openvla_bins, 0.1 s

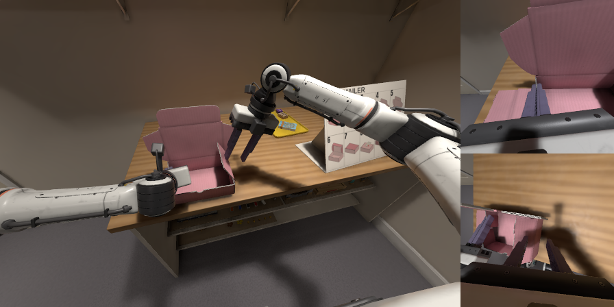R 18 8 516, -35 72 60, 92 13 37, 49. L -212 61 535, -29 -7 95, 94 -23 27, 2. Base. Head -14 40. Camera 1259, 0 -76 -64

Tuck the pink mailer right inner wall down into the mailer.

123 133 131 130 132 124 99 128 128 128 128 128 128 1 128 128 128 128 128
